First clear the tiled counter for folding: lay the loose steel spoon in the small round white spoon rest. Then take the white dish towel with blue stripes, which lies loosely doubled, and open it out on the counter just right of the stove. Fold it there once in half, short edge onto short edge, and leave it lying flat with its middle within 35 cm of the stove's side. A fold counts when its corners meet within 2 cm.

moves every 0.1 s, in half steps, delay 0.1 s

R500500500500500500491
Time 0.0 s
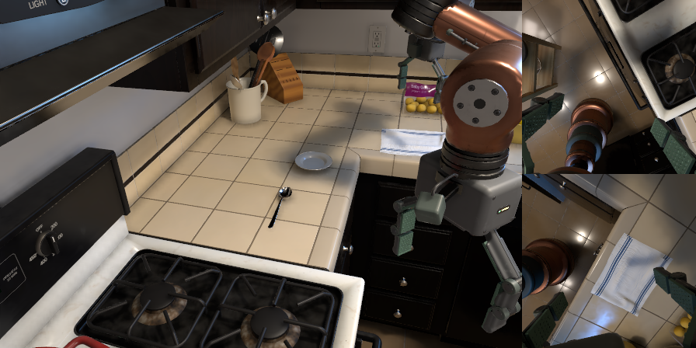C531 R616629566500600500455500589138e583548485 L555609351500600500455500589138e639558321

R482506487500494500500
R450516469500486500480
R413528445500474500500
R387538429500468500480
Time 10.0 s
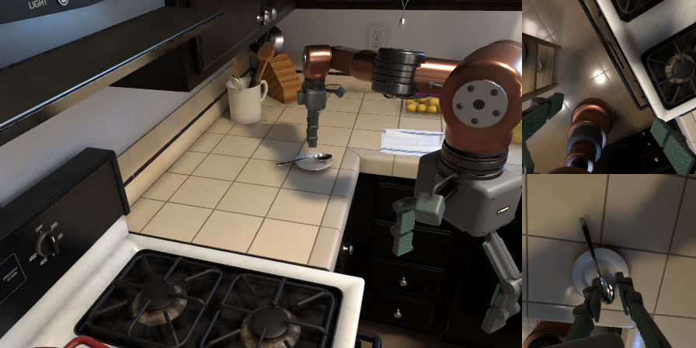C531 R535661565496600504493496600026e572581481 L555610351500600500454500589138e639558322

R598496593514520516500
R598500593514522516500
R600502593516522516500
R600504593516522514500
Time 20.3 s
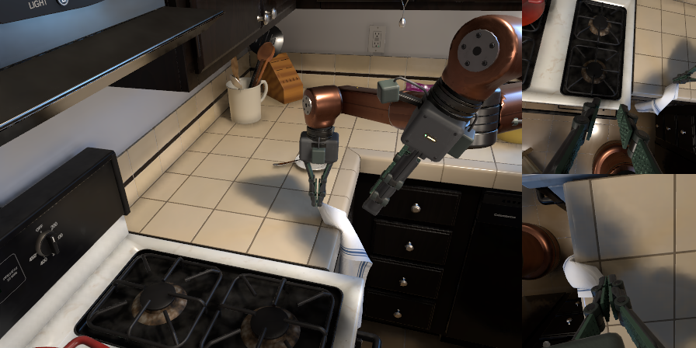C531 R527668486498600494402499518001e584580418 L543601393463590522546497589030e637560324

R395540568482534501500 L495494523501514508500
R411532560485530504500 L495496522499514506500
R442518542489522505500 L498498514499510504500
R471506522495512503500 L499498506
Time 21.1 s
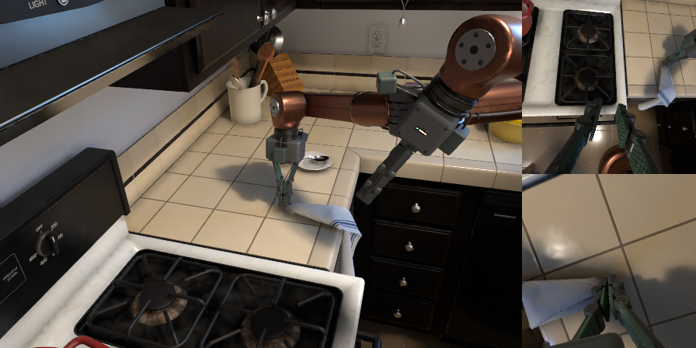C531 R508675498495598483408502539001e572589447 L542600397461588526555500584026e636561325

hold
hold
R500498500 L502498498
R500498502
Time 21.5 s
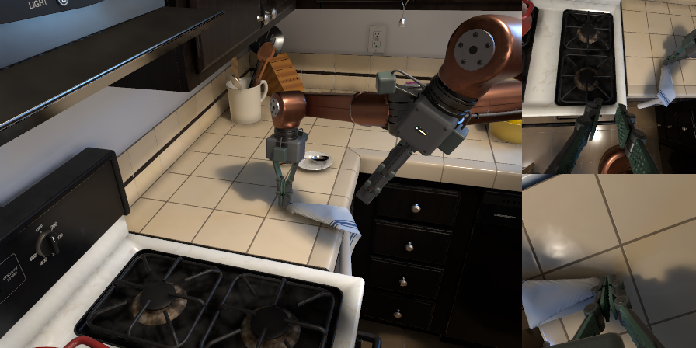C531 R508675498495599484408501539001e572589446 L542600398461588526555500584026e636561325

hold
hold
hold
hold
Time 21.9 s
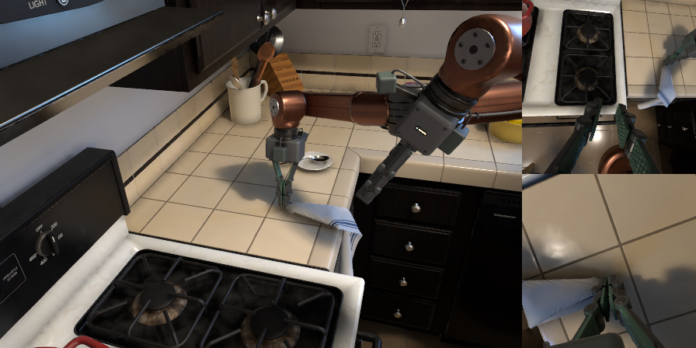C531 R508675499495599484408501539001e572589447 L542600398461588526554500584026e636561325

hold
hold
hold
hold
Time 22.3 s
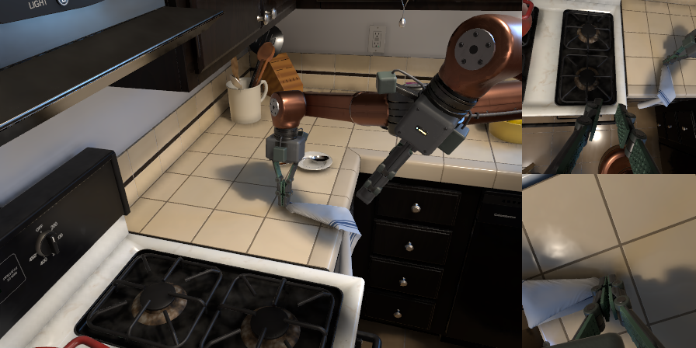C531 R508675499495599484408501539001e572589447 L542600397461588526554500584026e636561325

hold
hold
hold
hold
hold
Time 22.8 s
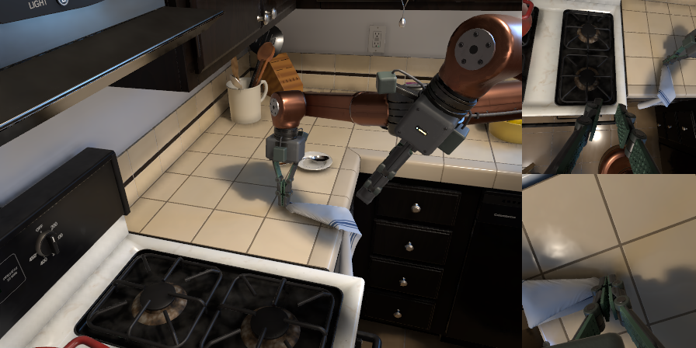C531 R508675499495599484408501539001e572589447 L542600397461588526554500584026e636561325

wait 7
L502500500
R500498498 L502504500
Re500498500 L502508498e496518497
Re498500498 L500512498e494530497
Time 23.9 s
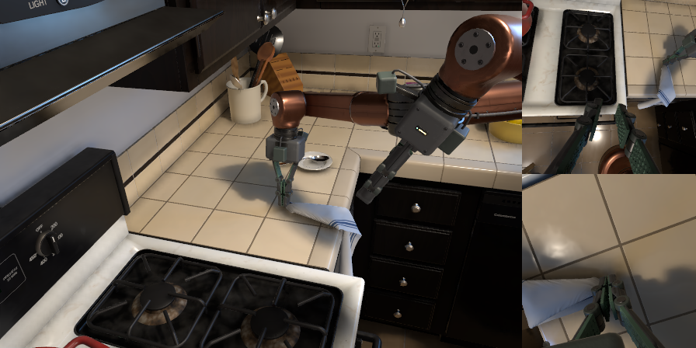C531 R508675499495599484408501539001e572589447 L542600398461588526554500584026e636561325

R502498500 L500518498e492540497
Re499508496 L500520500e492542499
Re499508496 L502524500e492544497
R500496500e497512495 L502528500e490548497
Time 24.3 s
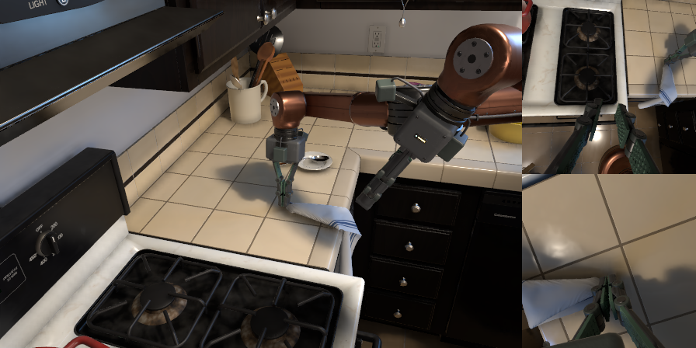C531 R508675499495599484408501539001e572589446 L542603397461588526554500584026e635567324

Re497514493 L502536500e490552497
Re497516493 L500538500e490556497
Re497518493 L500542500e490560497
Re497518493 L500544498e490558497
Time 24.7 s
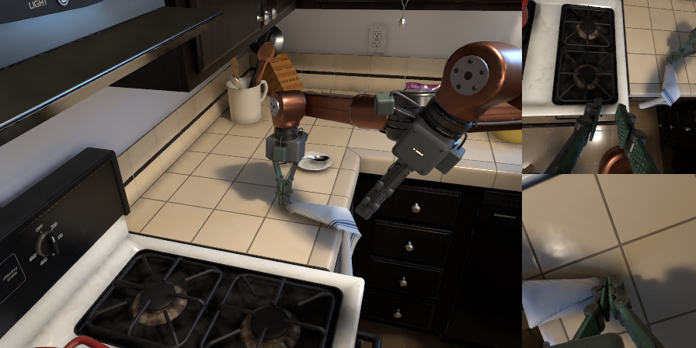C531 R508675499494599484408501539001e572592445 L542609397461588526554500584026e633576324

Re495518493 L500546500e489562494
Re495520491 L500550498e487566494
R500498500e495524491 L500554500e485570494
Re495524491 L500554498e485570492
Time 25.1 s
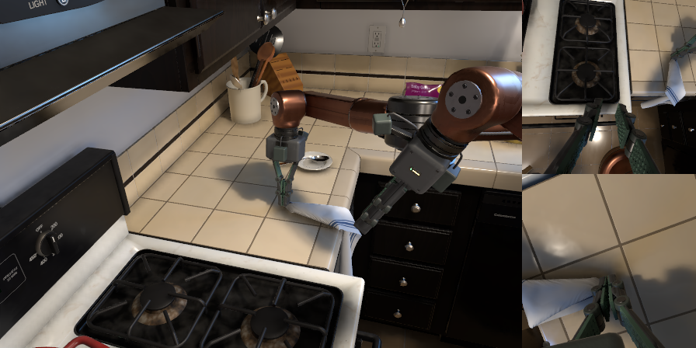C531 R508675499494599484408501539001e571595444 L542617397461588526555500584026e631586323

Re493526491 L502556500e485572492
Re493526491 L502556500e485574492
Re493528491 L500558500e483576492
Re493528491 L500558500e483576492
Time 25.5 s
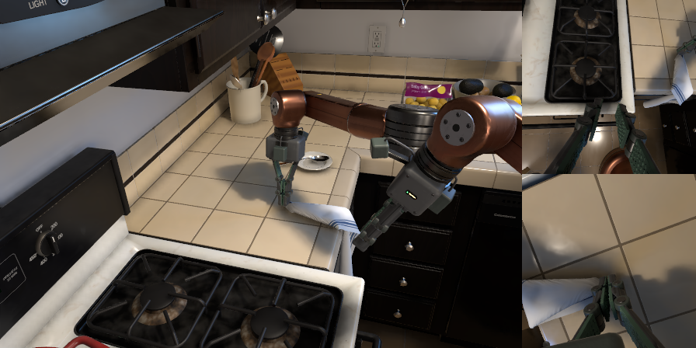C531 R508675499494599484408501539001e570599442 L542626397461588526555500584026e629598321

Re493528491 L502560500e483576492
Re493526493 L502558500e483572492
Re493528493 L500558498e483572492
Re493526493 L500556500e483570492
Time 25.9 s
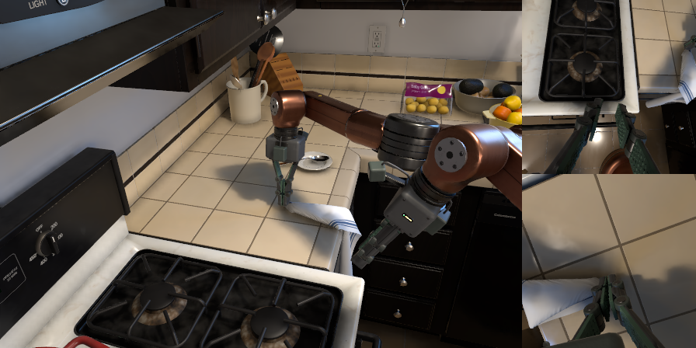C531 R508675499494599484408501539001e569604440 L542637397461588526554500584026e626611320

Re491528493 L500554500e481570493
Re491530493 L502552500e481570493
Re491530493 L502550500e481568493
R502500498e491528495 L502548500e481564493
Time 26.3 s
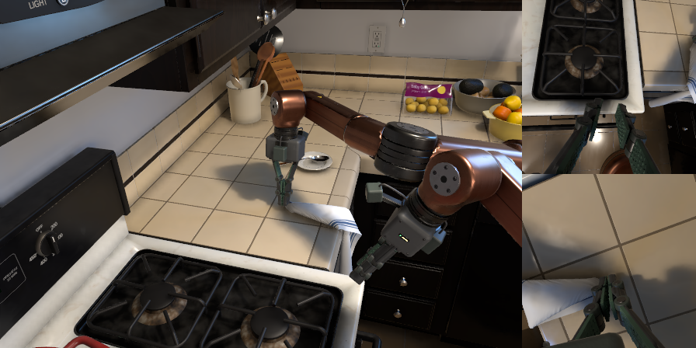C531 R508675499494599484408501539001e567608439 L542646397461588526554500584026e623623319

Re491528495 L500546500e481562493
Re491528495 L500542500e481560493
R500500500e490526497 L500540498e482556496
R500500500e492522499 L502534498e484550496
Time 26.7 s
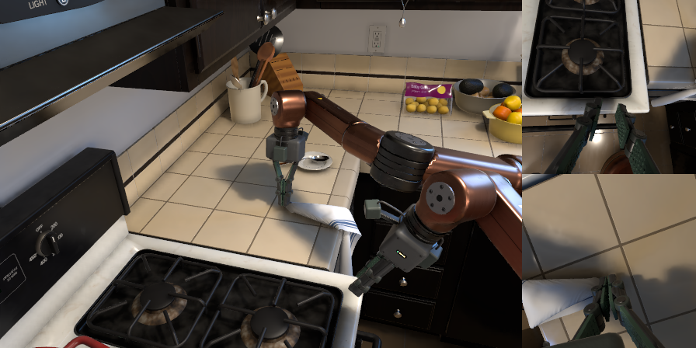C531 R508675499494599484408501539001e566613438 L542654397461588526554500584026e619634318

Re492518499 L502530500e486544496
Re494516499 L504528503e488538498
Re494516499 L502524500e488534498
L502518500e490528501
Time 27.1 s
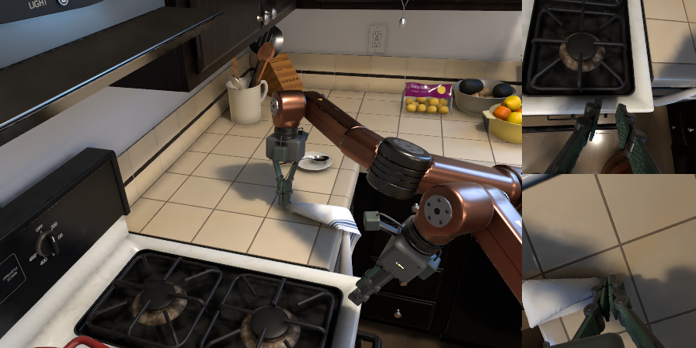C531 R508675499495599484408501539001e565617437 L542660397461588526554500584026e617642317

R502502500 L502512500e492524501
R500502500 L502508500e493518503
hold
hold
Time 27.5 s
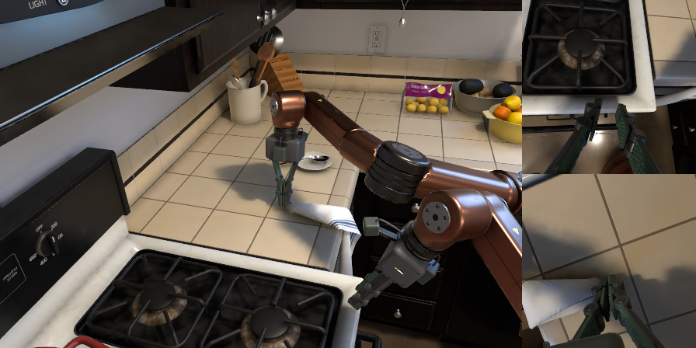C531 R508675499495599484408501539001e564618437 L542662397461588526555500584026e615646317

hold
hold
Re504492501
R502500500e515462508
Re529426522
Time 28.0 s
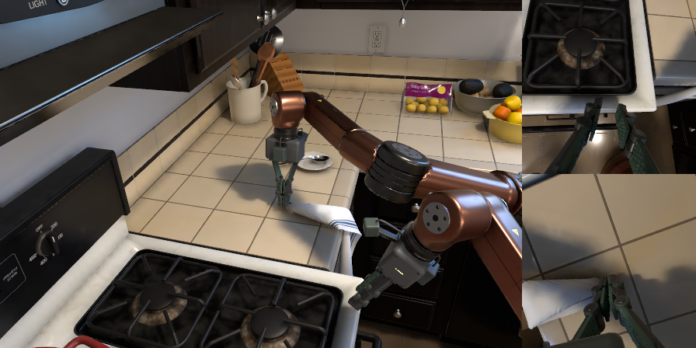C531 R508675499495599484408502539001e564618437 L542663397461588526554500584026e615647317

Re540408532
Re546402543
Re550408549
Re550414560
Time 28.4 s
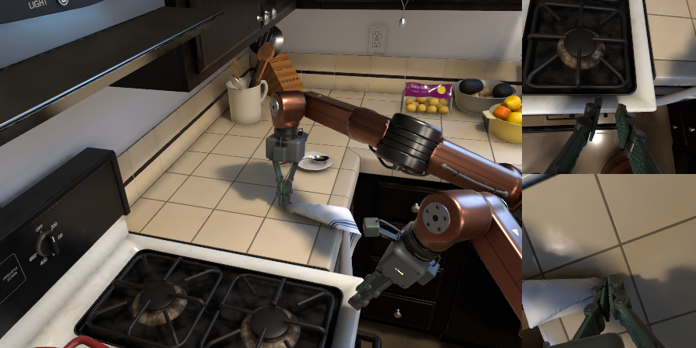C531 R508675499495598483408502539001e570605442 L542662397461588526555500584026e615647317

Re549424568
Re550432576
Re547442579
Re547450585
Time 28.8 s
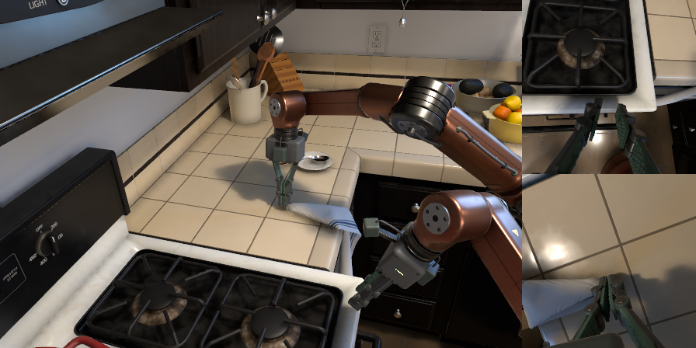C531 R508675499495599484408502539001e578591453 L542663397461588526555500584026e615647317

R500498498e540462576
Re527478552
hold
hold
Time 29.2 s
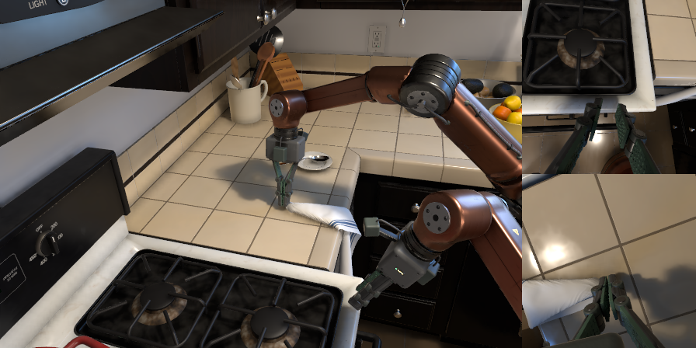C531 R508675499495599484408501539001e585584465 L542662397461588526555500584026e615647317

hold
hold
hold
Le508468487
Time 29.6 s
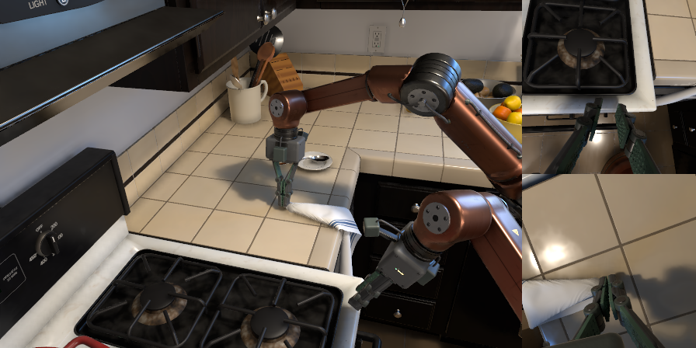C531 R508675499495599484408501539001e586584466 L542663397461588526554500584026e615647317

Le518436476
Le527410469
L502498500e532400474
Le535398481
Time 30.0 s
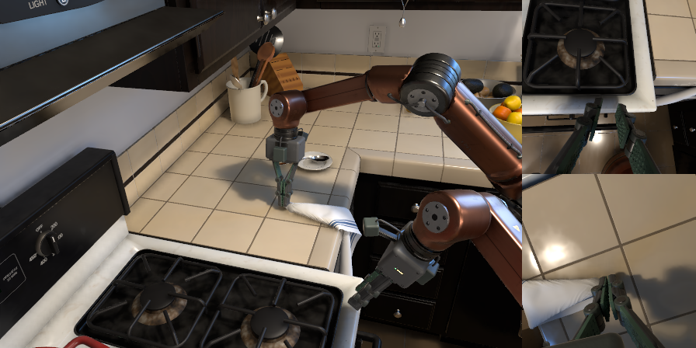C531 R508675499495599484408501539001e586584466 L542663398461588525554500584026e618639314

Le536398491
Le537400497
Le537402507
R493500505498510500500e489510490 L499498522502500502500e523426523
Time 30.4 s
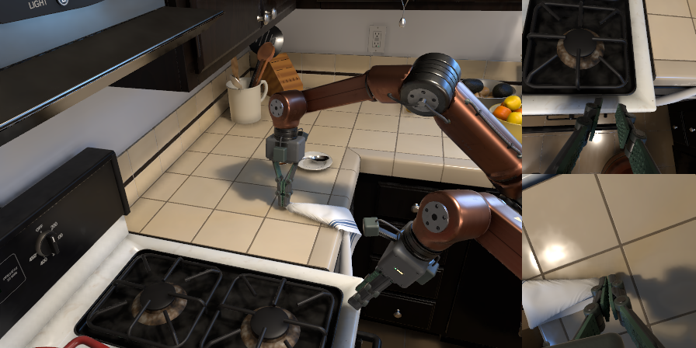C531 R508675499495599484408501539001e585584466 L542663398461588525554500584026e623621312

R484500512498524498500e475524478 L496500558503500505500e502458541
R475502517498536498500e467534475 L492504598505500507500e481486564
R469502518498542498500 L489508624507498509500e473496579
R471500520496544497500 L487506636507498511500e471500591
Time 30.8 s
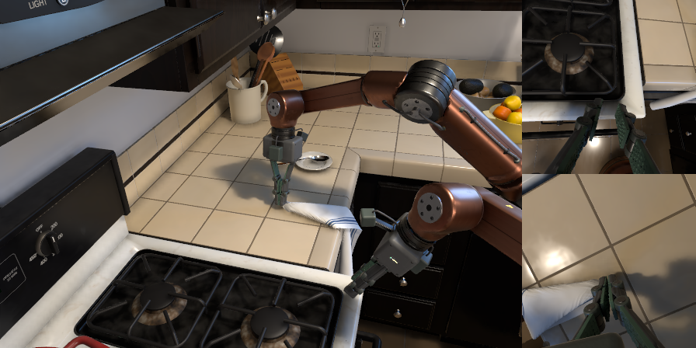C531 R505675500493598484414503551001e582587464 L541663408459587527554500584026e625612318

R471498520496544497500 L488504640506498513500e472504595
R471500520496544497500 L488504640508500513500e474508597
R469502518498544498500 L488506640508500513500e480508600
R471502518498544498500 L488506640509500511500e483514605
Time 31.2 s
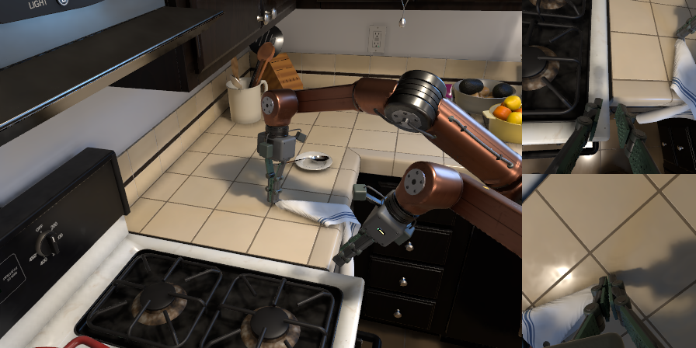C531 R500675504491598484430505571001e578592463 L539664431453583530553500584026e620612334

R471500518498544498500 L488506640509500511500e488512613
R471500520496544497500 L489506632509498511500e493516606
R471502518496544497500 L489504620507498511500
R478500515498534498500 L494502586505498509500
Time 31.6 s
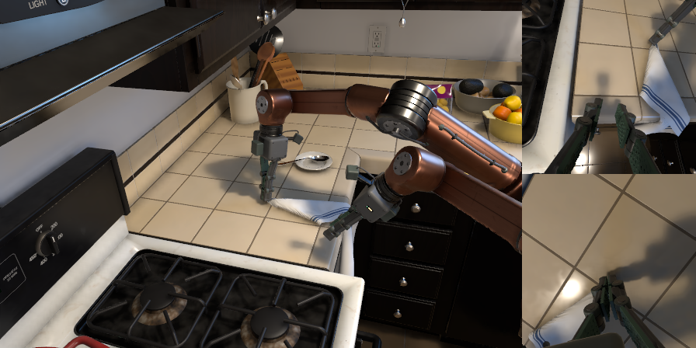C531 R495676507489598485451508587001e574597464 L537665455448579533553500585026e618614353

hold
L500500516
hold
R502498498
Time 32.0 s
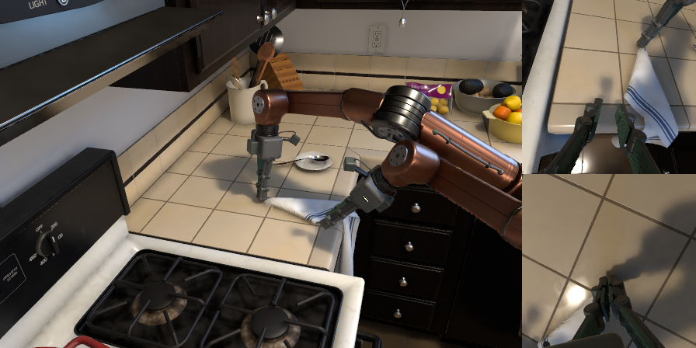C531 R493676509488598486462509592001e572600465 L536666463446577534553500585026e618616363

hold
L500498498
hold
hold
